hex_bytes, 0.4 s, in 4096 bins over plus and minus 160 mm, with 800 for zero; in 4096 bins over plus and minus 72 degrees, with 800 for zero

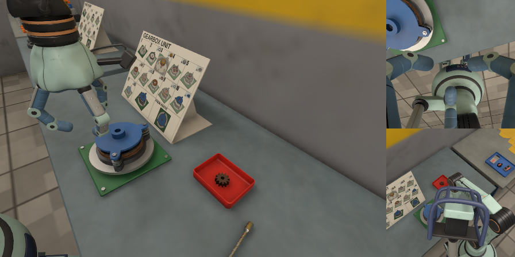R -186 229 287, 0 100 0, -17 0 -99, 50, tips 0 -33 134, 28 17 134, -28 17 134. Base. Camera 465, 2 62 78, 100 -3 0

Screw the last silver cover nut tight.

done
